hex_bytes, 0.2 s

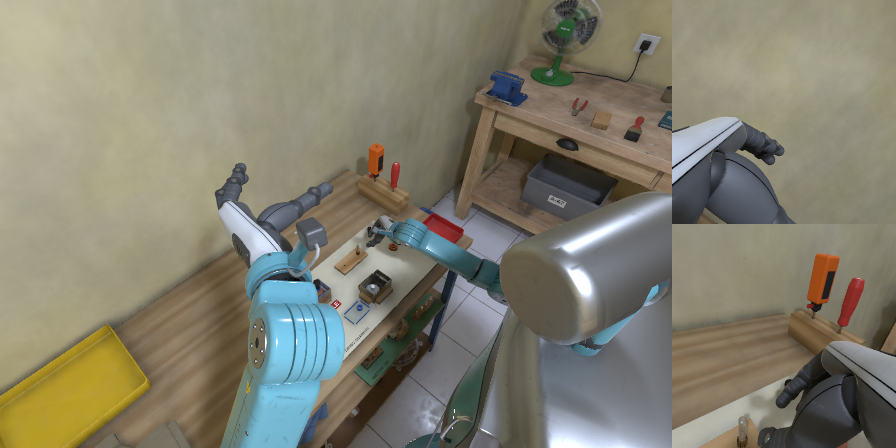R 82 924 817, -53 84 10, 18 0 98, 14, tips 15 27 124, 15 67 125, 6 44 74. L -79 316 379, 33 8 94, 95 -2 -33, 96, tips 15 12 123, 21 -106 124, 4 -106 125. Base. Camera 1021, -2 72 69, 100 3 0

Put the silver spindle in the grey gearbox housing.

84C7EF839800800800DCB800800800800800800800800800800800800800800800000800800800800800800800800800800800800
